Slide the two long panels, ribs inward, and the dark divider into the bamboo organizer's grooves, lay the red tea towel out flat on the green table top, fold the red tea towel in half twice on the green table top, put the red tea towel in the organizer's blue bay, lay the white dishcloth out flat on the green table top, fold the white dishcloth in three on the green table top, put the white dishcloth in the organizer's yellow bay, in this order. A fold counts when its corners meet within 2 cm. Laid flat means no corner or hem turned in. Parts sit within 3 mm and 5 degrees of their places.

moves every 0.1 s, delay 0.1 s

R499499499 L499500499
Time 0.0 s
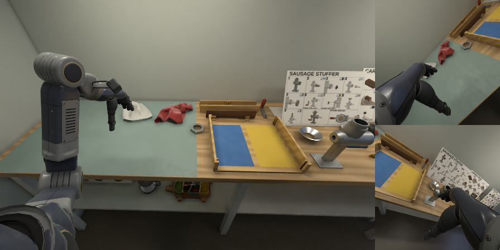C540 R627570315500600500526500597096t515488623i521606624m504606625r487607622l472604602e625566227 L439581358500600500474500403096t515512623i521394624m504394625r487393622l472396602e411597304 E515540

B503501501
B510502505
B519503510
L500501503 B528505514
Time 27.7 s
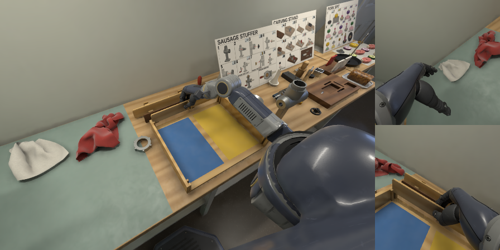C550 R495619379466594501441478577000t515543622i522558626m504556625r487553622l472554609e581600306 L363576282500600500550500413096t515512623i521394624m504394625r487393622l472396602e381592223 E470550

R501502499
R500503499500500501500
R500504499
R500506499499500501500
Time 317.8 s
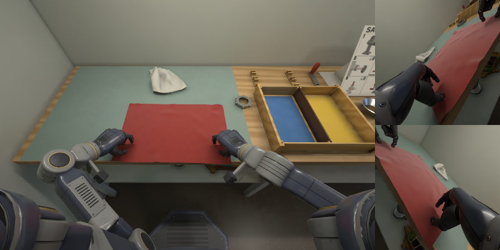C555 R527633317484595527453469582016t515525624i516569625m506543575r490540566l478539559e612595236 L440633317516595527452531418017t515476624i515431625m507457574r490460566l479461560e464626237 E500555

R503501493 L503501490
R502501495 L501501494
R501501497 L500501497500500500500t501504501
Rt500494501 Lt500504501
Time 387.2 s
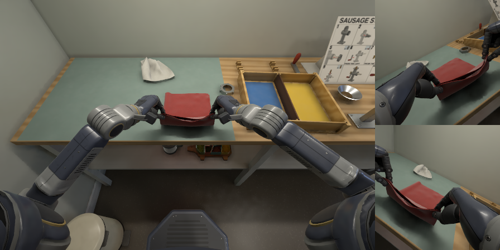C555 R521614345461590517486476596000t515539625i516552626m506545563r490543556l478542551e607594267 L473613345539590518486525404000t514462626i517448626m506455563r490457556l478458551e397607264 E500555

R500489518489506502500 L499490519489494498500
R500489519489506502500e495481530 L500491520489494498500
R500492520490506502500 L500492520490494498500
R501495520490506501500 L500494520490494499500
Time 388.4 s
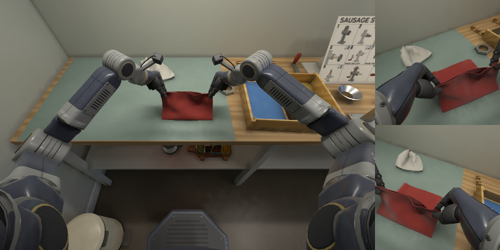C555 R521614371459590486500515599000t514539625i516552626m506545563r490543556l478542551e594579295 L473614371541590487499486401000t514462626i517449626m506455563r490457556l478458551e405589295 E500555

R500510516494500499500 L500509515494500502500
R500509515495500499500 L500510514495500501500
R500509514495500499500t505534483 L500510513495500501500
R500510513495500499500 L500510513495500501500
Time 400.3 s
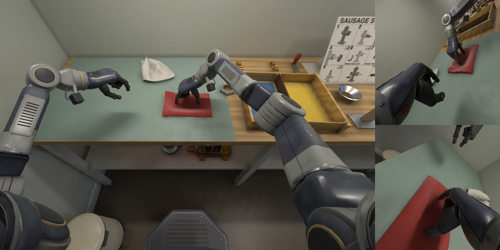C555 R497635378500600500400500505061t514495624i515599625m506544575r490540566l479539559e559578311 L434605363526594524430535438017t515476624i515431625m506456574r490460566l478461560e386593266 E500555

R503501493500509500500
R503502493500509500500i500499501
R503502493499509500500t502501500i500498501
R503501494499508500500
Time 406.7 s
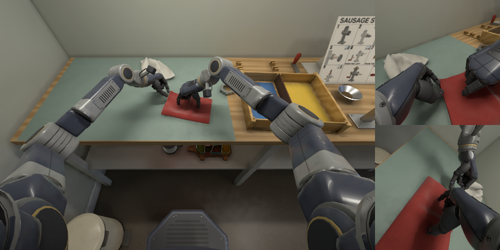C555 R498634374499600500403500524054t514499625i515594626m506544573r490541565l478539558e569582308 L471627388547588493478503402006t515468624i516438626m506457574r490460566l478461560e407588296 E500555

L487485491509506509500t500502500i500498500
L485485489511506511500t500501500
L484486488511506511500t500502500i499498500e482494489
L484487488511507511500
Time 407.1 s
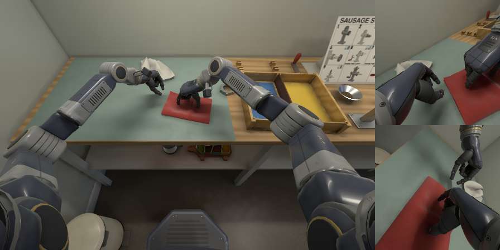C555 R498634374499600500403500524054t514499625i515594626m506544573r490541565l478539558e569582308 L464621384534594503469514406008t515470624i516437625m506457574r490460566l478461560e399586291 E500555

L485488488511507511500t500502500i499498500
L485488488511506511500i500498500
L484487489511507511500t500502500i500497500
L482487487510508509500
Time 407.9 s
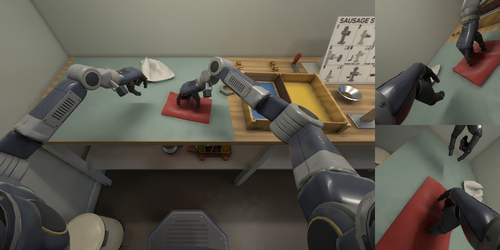C555 R498634374499600500403500524054t514499625i515594626m506544573r490541565l478539558e569583308 L445610373517595524441530425015t515474624i515432625m506456574r490460566l478461560e385585275 E500555

L476487480503514496500
L483491485503511497500
R502502499 L490495490501508498500
L496497495500504499500
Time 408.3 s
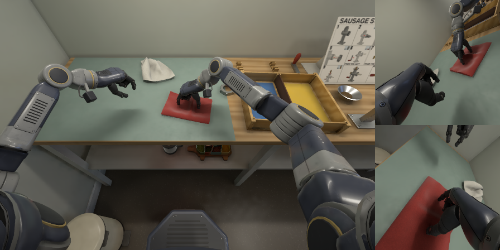C555 R498634374499600500403500524055t514499625i515594626m506544573r490541565l478539558e569583308 L438606366525594525430535437016t515475624i515431625m506456574r490460566l478461560e384588268 E500555

hold
hold
R502502498500502500500
R503502497500505500500
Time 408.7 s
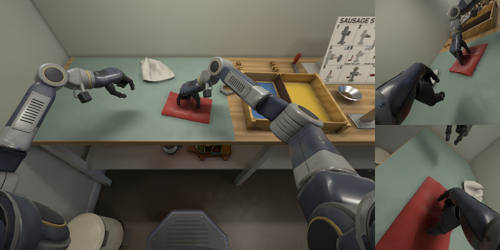C555 R498634374500600500403500525055t514499625i515594626m506544573r490541565l478539558e569583308 L437606366525593525430536438016t515475624i515431625m506456574r490460566l478461560e384589268 E500555

R503502494500509500500
R504502492500512500500
R504502491500513500500t502500500e515502494
R504502491500514500500i500499500
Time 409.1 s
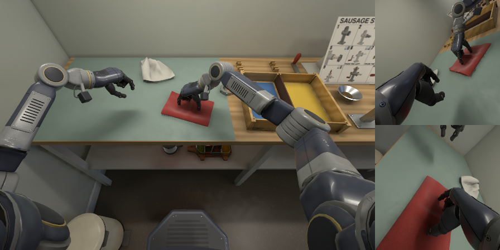C555 R499634372500600500408500540056t513498625i515596626m506544573r490541565l478539558e575584305 L437606366525593525430536438016t515475624i515431625m506456574r490460566l478461560e384589268 E500555

R504502490500514500500
R504501490500514500500
R503501490499515500500
R503501491499515500500
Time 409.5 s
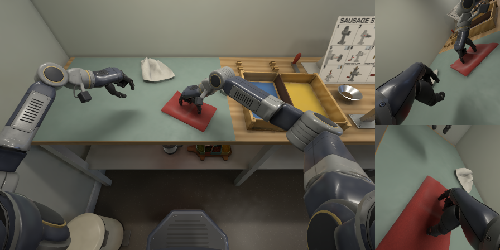C555 R500634368500600500421500561056t513498624i515596625m506544573r490541565l478539558e581585302 L437606366525593525430535438016t515475624i515431625m506456574r490460566l478461560e384588268 E500555

R503501491500514500500
R504501490500514500500e507501496
R504501490500515500500
R504501491500515500500
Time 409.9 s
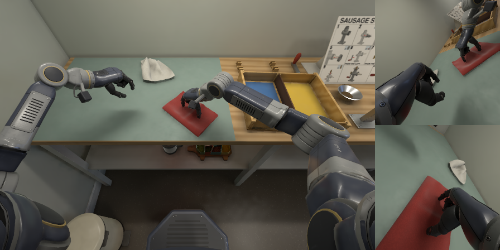C555 R502634365500600500434500575056t514498624i515596625m506544573r490541565l478539558e584585300 L437606366525593525430535438016t515475624i515431625m506456574r490460566l478461560e384588268 E500555

R504502491500514500500
R504502491500514500500
R504502490499515500500
R503502490499515500500e498504499
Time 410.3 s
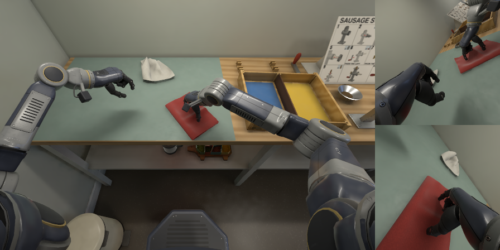C555 R503634361499600500451500587056t513499624i515596625m506544573r490541565l478539558e584588298 L437606366525593525430535438016t515475624i515431625m506456574r490460566l478461560e384588268 E500555

R503502491500515500500
R503502490500514499500
R504502490500514499500
R504502490500515500500
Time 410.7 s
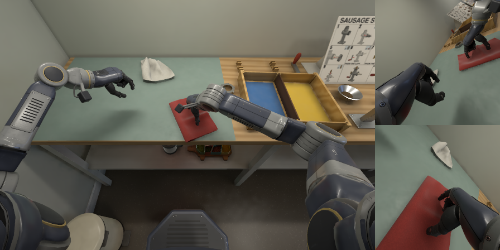C555 R504634358500600500471500596056t513499624i515596625m506544573r490541565l478539558e583590298 L437606366525593525430535438016t515475624i515431625m506456574r490460566l478461560e384588268 E500555

R504502490500515500500
R504501490500514500500e494503501
R503501489500514500500
R504501487500514500500
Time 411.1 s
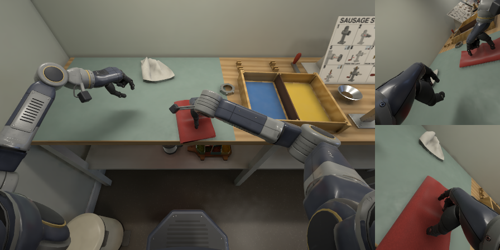C555 R505634353499600500495500600056t514499625i515596625m506544573r490541565l478539558e581592298 L437606366525593525430535438016t515475624i515431625m506456574r490460566l478461560e384588268 E500555

R504501486499509500500
R504501487
R504502490500501499500
R503502493
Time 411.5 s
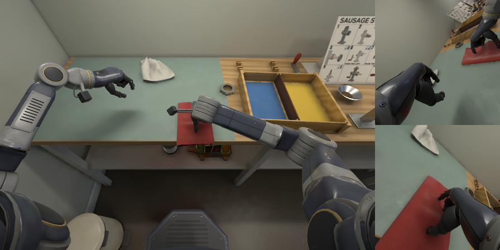C555 R507634349499600500500500600056t515499625i515596625m506544573r490541565l478539558e581594296 L437606366525593525430535438016t515475624i515431625m506456574r490460566l478461560e384588268 E500555

hold
hold
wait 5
R502502497
R502502496
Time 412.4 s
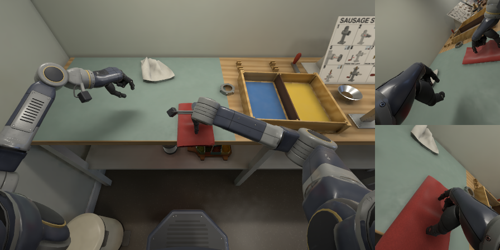C555 R507634349500600500500500600056t515499625i515596625m506544573r490541565l478539558e581594296 L437606366525593525430535438016t515475624i515431625m506456574r490460566l478461560e384588268 E500555

R501501495t500498500i500499500r500499501
R501501495t500496500i500502500l501500501
R501501495t500495500i500503500m500500501
R501501495r500500501
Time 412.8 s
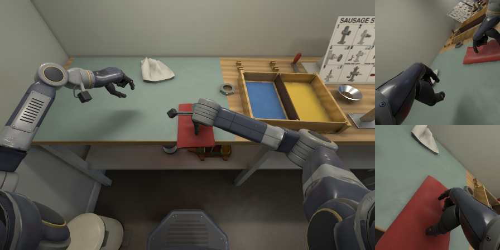C555 R507634347500600500500500600060t515496625i515599625m506544574r490540566l479539559e581595296 L437606366525593525430535438016t515475624i515431625m506456574r490460566l478461560e384588268 E500555

R501501495t500497499i500502500
Rt500497499i500501500
hold
hold
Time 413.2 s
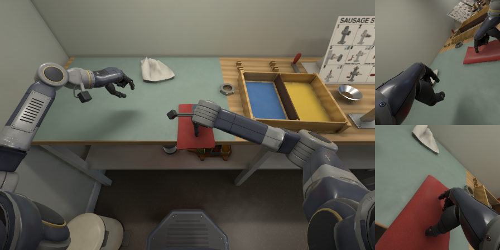C555 R507634346500600500500500600062t515495624i515600625m506544574r490540566l479539559e581595295 L437606366525593525430535438016t515475624i515431625m506456574r490460566l478461560e384588268 E500555

Rt500497499i500499500
R501500498
R501499498
R501496498501500500500t501499500i500498501
R501492498503500500500
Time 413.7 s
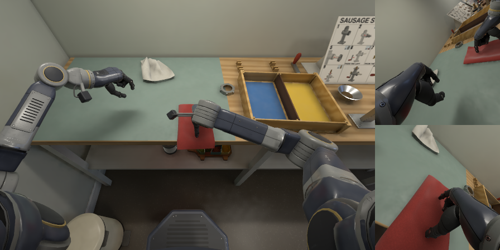C555 R507634346500600500500500600064t515493624i515600625m506544574r490540566l479539559e581595295 L437606366525593525430535438016t515475624i515431625m506456574r490460566l478461560e384588268 E500555

R501489497505500500500t500502500i500498500e503495502
R501489493506499500500t500503501
R501490489508498500500t500503500i500499499
R501492483511497501500t500507501i500498501m500500499r500500499
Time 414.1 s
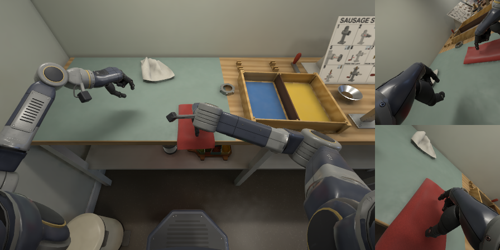C555 R507629344500600510499490600060t515495624i515597625m506544574r490540566l479539559e583594294 L437606366525593525430535438016t515475624i515431625m506456574r490460566l478461560e384588268 E500555

R502492480513496501500t500502500i500499500m499500500r500500499
R502492479514496501500t500503501i500495501m500500499
R501494479514496501500t499500500i500501499m500500501r500500501
R501497479514495501500t500503500i500499500m501500500r500500501e511501489
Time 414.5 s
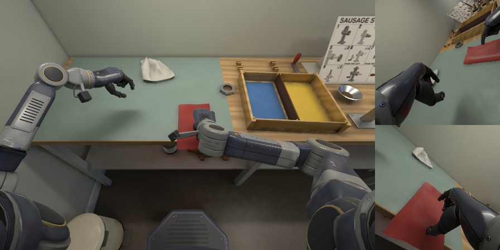C555 R507626336497595530493469595055t515499625i515594626m506544574r490540566l479539559e588597288 L437606366525593525430536438016t515475624i515431625m506456574r490460566l478461560e384588268 E500555

R501501480513495501500t500509500i500494501m500500498r500500498l500500498
R500505482513495502500t500499500i500499500m499500500r500500499l500499500
R500508483514495502500t500504500i500495500m500500499r500500499l500500499
R499510483514495502500t500497500i500504499m500500501r500500501l500500501
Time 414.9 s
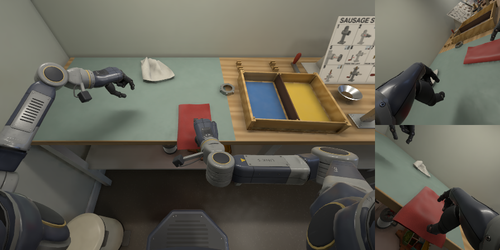C555 R507627329492587549487450586050t515502625i515591626m506544573r490540565l479539559e593598283 L437606366525593525430535438016t515475624i515431625m506456574r490460566l478461560e384588268 E500555

R499511485511495502500t500504500i500499500
R499512490507497501500t500497499i500503499m500500501
R500513495503499500500
R500513497
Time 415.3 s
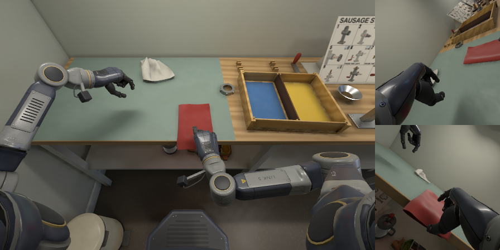C555 R506632325488580559484440578051t515502624i515593625m506544574r490540566l479539559e594598281 L437606366525593525430535438016t515475624i515431625m506456574r490460566l478461560e384588268 E500555

R501511499t500498500
R501508499
R501505499
hold
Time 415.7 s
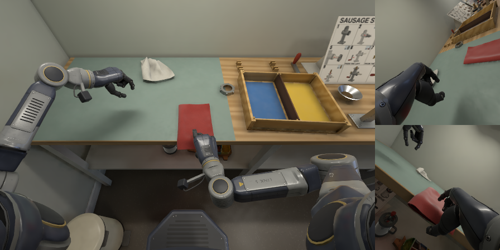C555 R506636324488580559484440578054t515500624i515594625m506544574r490540566l479539559e594599281 L437606366525593525430535438016t515475624i515431625m506456574r490460566l478461560e384588268 E500555

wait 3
R500499500
hold
R500500500
hold
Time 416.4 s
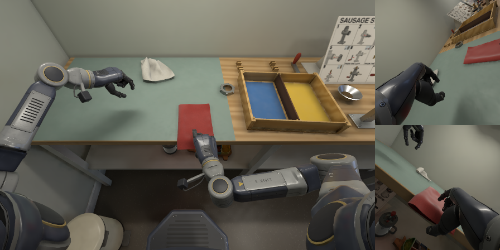C555 R506636325488580558484440579054t515500624i515594625m506544574r490540566l479539559e594599281 L437606366525593525430535438016t515475624i515431625m506456574r490460566l478461560e384588268 E500555

hold
R501500499502500501500t500499500i500501500
R501500499504500501500t500496500i500503500
R501501500506500501500i500504500e498499503
R500502501508500502500
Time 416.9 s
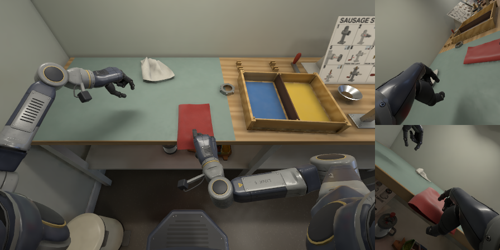C555 R506637325487577563485436575058t515497624i515597625m506544574r490540566l479539559e594599281 L437606366525593525430535438016t515475624i515431625m506456574r490460566l478461560e384588268 E500555

R500503501510500502500t500496500i500505500
R501503501510500502500i500503500
R501502503508500502500t500496500i500503500
R500501506
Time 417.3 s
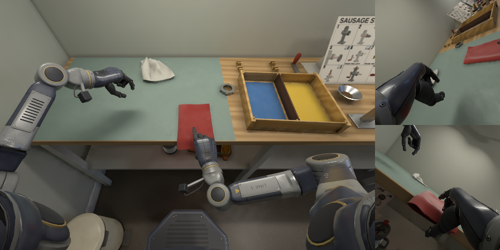C555 R506638326485568572486427566064t515493624i515601625m506544574r490540566l479539559e592601281 L437606366525593525430535438016t515475624i515431625m506456574r490460566l478461560e384588268 E500555

R501500508502500500500
R501499510501500500500
R500498509i500501500
R500497507t500503500i500499500
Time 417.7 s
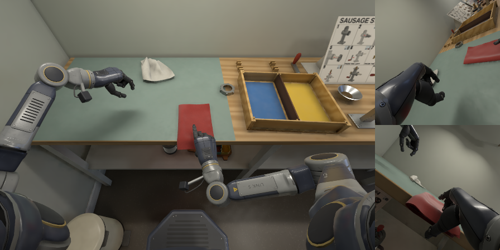C555 R506638331485566574487425564066t515491624i515601625m506544574r490540566l479539559e592600282 L437606366525593525430535438016t515475624i515431625m506456574r490460566l478461560e384588268 E500555

R501494503t500506501i500496501
R501491500t500504500i500498500
R501490498t500505501i500495501
R501491498t500512502i500488502m500500497r500501498l500500498
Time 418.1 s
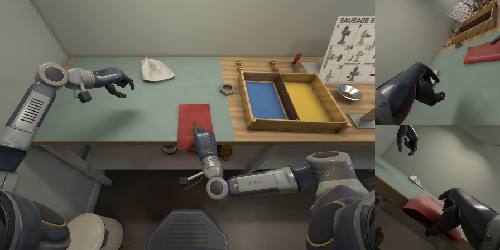C555 R506635332484566574487425564059t515496625i515598626m506544574r490540566l479539559e593599282 L437606366525593525430535438016t515475624i515431625m506456574r490460566l478461560e384588268 E500555

R502491497t500504500i500497500m500500501r500500501l500500501
R502492495i500496499m500500501r500500501l500500501
R501493494t500493499i500497498
R501494494i500493499
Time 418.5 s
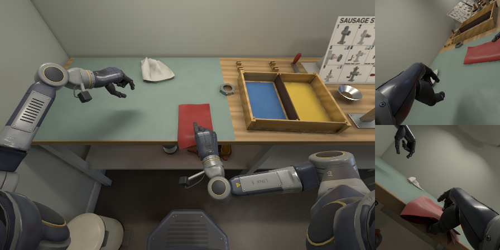C555 R506631331485566574487425565051t515501625i515590626m506544574r490540566l479539560e594598282 L437606366525593525430535438016t515475624i515431625m506456574r490460566l478461560e384588268 E500555

R501495495i500490500
R501497497t500510500i500495500m500500499r500500499l500500499
R501498498t500502500m500499500r500500499l501500500
Rt500508500i500498500m500499500r499500500l501500500
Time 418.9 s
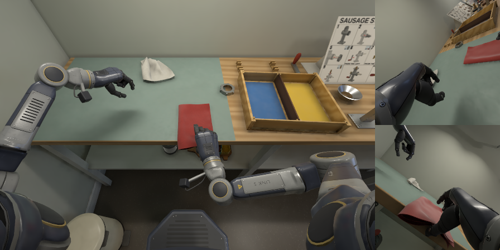C555 R507630329485566574487425564047t515501625i515581626m506544574r490540566l479539559e594598282 L437606366525593525430535438016t515475624i515431625m506456574r490460566l478461560e384588268 E500555

Rt500508499m500500501r500500501l500500501
hold
Rt500509500
Rt500507500i501488499m500500499r500500499l500500499
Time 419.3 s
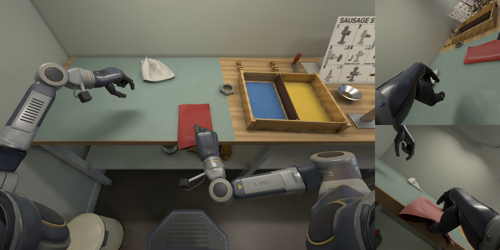C555 R507629329485566574487425564037t515509624i515579626m506543575r490540566l479539560e594598282 L437606366525593525430535438016t515475624i515431625m506456574r490460566l478461560e384588268 E500555

Rt501518498i502476495m500500497r500500497l500500497
Rt500502500i500503500m500500499r500500499l500500499
Ri499512501m500500501r500500501l500500501
hold
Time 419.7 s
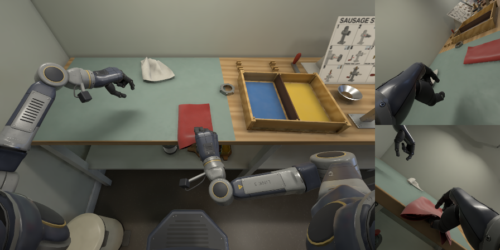C555 R507629329485566574487425564022t516519624i516570625m506543573r490540565l479539558e594598282 L437606366525593525430535438016t515475624i515431625m506456574r490460566l478461560e384588268 E500555

hold
hold
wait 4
R501498499
R501496498
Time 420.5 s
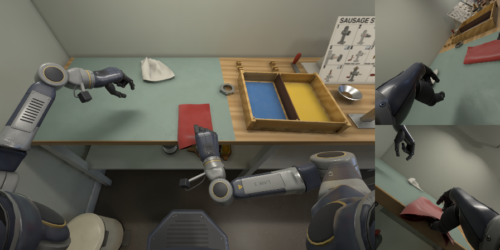C555 R507629329485566574487425564032t515514625i515579625m506543574r490540566l478539560e594598282 L437606366525593525430535438016t515475624i515431625m506456574r490460566l478461560e384588268 E500555

R501495497
R501495498
R500495498
R500496498
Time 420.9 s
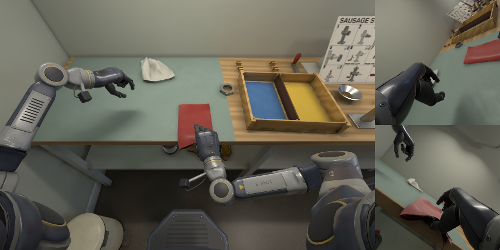C555 R507627329485566574487425564032t515514625i515579625m506543574r490540566l478539560e595598282 L437606366525593525430535438016t515475624i515431625m506456574r490460566l478461560e384588268 E500555

hold
R501498499
hold
hold
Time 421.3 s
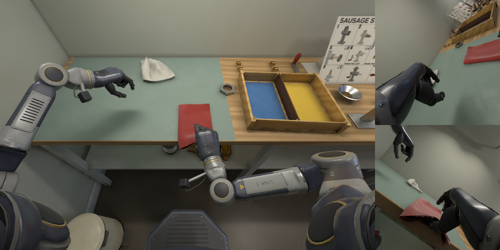C555 R507627328485566574487425564032t515514625i515579625m506543574r490540566l478539560e595598282 L437606366525593525430535438016t515475624i515431625m506456574r490460566l478461560e384588268 E500555

hold
R500502499t500504500i500496500
R501504498t500507499i500494500m500500499r500500499l500500499
R501504497t500504500i500497500m500501500r500500499l501500500
R501504497t500505500i500495500m500501500r500500501
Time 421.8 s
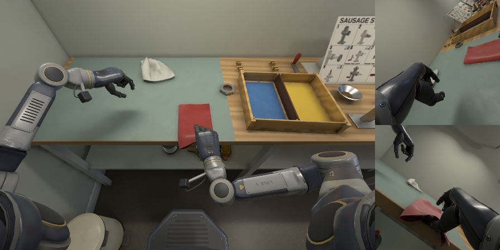C555 R507628328485566574487425564025t515519624i515575625m506543574r490540566l478539559e595598282 L437606366525593525430535438016t515475624i515431625m506456574r490460566l478461560e384588268 E500555

R501504498i500495500m500500501r500500501
R501504498t500507500i500491500
R501504497t500502500i500497500
R501503497t500512498i501489498m500500497r500500498l500500498
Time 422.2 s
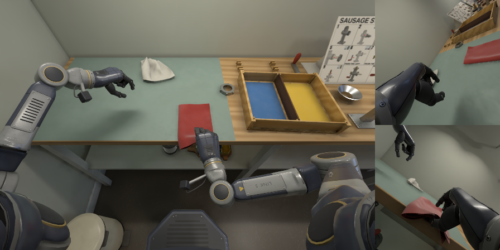C555 R507630327485566574487425564017t515524625i515568625m506544575r490540566l479539560e594599281 L437606366525593525430535438016t515475624i515431625m506456574r490460566l478461560e384588268 E500555

R501503497t500506500i500495500m500500499r500500499l499500500
R501503497t500503500
R500503497t500501501i500498501m500500502r500500501l500500501
R500503497t500503500i500496500m500500501
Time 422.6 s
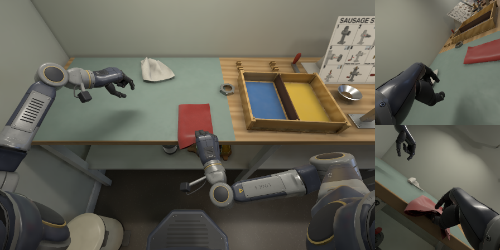C555 R507631327484566574487425564008t515530624i516563625m506543573r490540565l478539560e594599281 L437606366525593525430535438016t515475624i515431625m506456574r490460566l478461560e384588268 E500555

Rt500504500i501495500
R501500499t499505500i500495500
Rt499505500i500495500
Rt500505500i500495500
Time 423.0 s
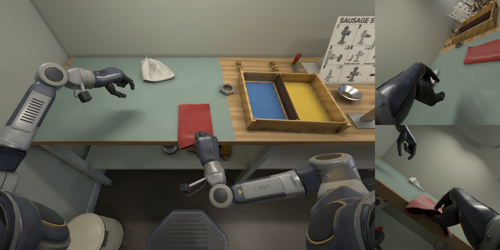C555 R507632326485566574487425564000t515535625i516556626m506543574r490540566l479539560e594599281 L437606366525593525430535438016t515475624i515431625m506456574r490460566l478461560e384588268 E500555

Rt500505500i501494500
Rt500505500i501494499
Rt500507499i501493498
Rt500509499i501492498
